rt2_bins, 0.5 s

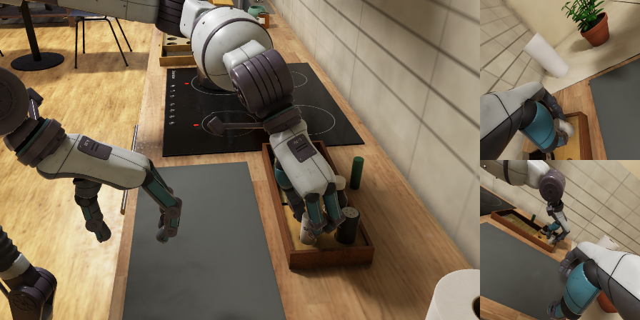R 573 -170 1053, 9 3 -100, 96 26 10, 68, tips 21 13 154, 30 102 155, 6 102 154. L 821 -18 986, 16 13 -98, -71 71 -2, 20, tips 21 -34 153, 30 -76 154, 6 -73 155. Base. Camera 840 -619 1483, -19 82 -53, 97 23 0

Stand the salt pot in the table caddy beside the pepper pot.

0 128 128 128 128 128 128 108 128 128 128 128 128 128 128 128 128 128 128 122 128 128 128 245 129 127 128 128 128 128 128 128 128 128 128 128
